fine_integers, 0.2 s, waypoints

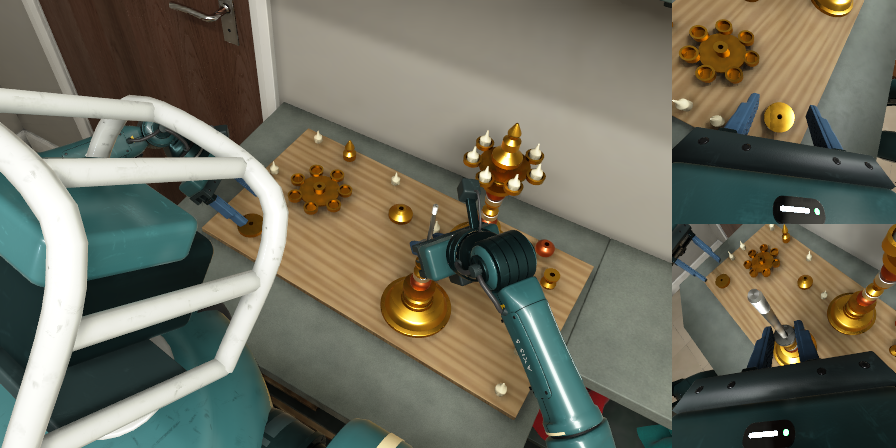R 491 -93 195, 40 58 -71, 82 -57 0, 29. L 480 261 78, 19 -69 -70, -96 -27 0, 66. Base. Camera -52 -268 927, 53 33 -78, 53 -85 0
49066,-9349,19490,-23132,-12115,-9558,2893,47957,26061,7804,20139,-15341,8437,6622,0,0,0

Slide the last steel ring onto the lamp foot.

49017,-9401,16452,-23133,-12109,-9569,1671,47899,26057,7815,20191,-15334,8407,6622,-36,89,3
